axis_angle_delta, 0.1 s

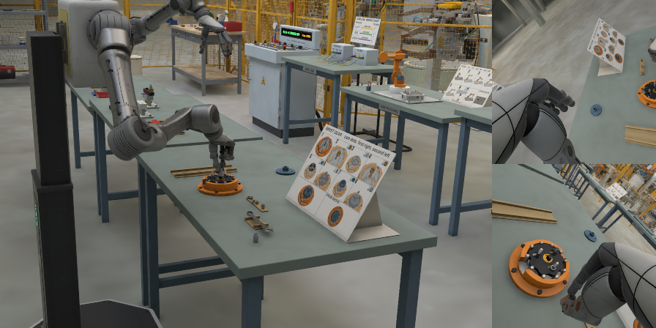R 428 -250 118, 2 0 -100, 80 59 1, 3, tips 16 36 134, 17 62 136, 7 48 70, -11 45 62. L 569 210 467, 0 1 -100, -64 77 0, 104, tips 9 10 133, 25 -112 135, 6 -113 135, -11 -113 131. Base. Camera -314 -2210 743, 38 88 -28, 92 -39 2

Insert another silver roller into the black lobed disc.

right position: 0.7 5.4 -0.1; rotation: 0.06 0.04 1.00 11.0; gripper: 0.0; thumb: 0.0 0.7 -0.2; index: 0.1 -0.7 -0.2; middle: 0.0 -0.1 0.0; ring: 0.0 0.0 0.0
left position: 0.0 0.0 0.0; rotation: -1.00 0.02 -0.06 0.1
base: 0.0 0.0 0.0
